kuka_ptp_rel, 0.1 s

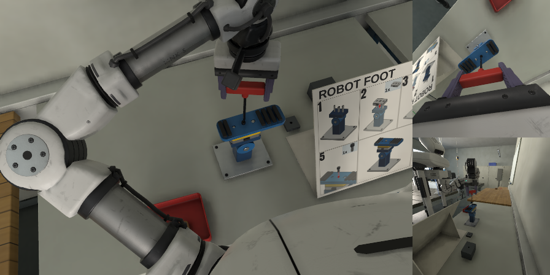R joints -28 110 66 116 -119 -100 127, 546 -226 283, 0 0 -100, 68 74 0, 75. Torso joints 606. Base. Camera 246 33 785, 45 -23 -86, -57 -82 -8

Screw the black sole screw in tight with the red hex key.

PTP_REL {A1 -0.39, A2 0.86, A3 0.37, A4 -0.14, A5 -0.56, A6 0.74, A7 -11.25}
GRIP(65.7)
